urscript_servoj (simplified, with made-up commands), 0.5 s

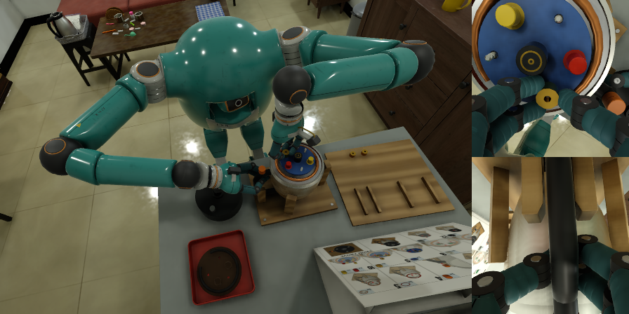R joints 111 69 -86 123 115 -22 -119, 431 40 135, 1 84 -54, -100 2 0, 0, tips 0 4 140, 12 8 144, -12 5 143. L joints 125 63 -65 117 -67 100 27, 403 107 221, 0 1 -100, 51 -86 -1, 9, tips 0 14 145, 12 -13 146, -12 -11 146. Torso joints 375. Base. Camera 745 -34 784, -54 1 -84, 19 97 -11
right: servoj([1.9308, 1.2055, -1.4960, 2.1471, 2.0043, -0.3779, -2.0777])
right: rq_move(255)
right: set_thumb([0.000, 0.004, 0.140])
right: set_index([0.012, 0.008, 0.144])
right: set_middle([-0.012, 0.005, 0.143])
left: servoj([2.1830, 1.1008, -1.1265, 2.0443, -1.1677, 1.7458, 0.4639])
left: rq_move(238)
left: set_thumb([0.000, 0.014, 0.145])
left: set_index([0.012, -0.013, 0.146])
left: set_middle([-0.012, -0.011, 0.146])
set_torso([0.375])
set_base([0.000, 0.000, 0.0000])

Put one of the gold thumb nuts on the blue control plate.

right: servoj([1.9203, 1.2226, -1.4818, 2.1526, 2.0212, -0.3906, -2.0996])
right: set_thumb([0.000, 0.029, 0.121])
right: set_index([0.012, -0.015, 0.132])
right: set_middle([-0.012, -0.018, 0.130])
left: servoj([2.1886, 1.0946, -1.1239, 2.0381, -1.1636, 1.7507, 0.4609])
left: rq_move(231)
left: set_thumb([0.000, 0.015, 0.145])
left: set_index([0.012, -0.015, 0.147])
left: set_middle([-0.012, -0.013, 0.146])
set_base([0.000, 0.000, 0.0001])
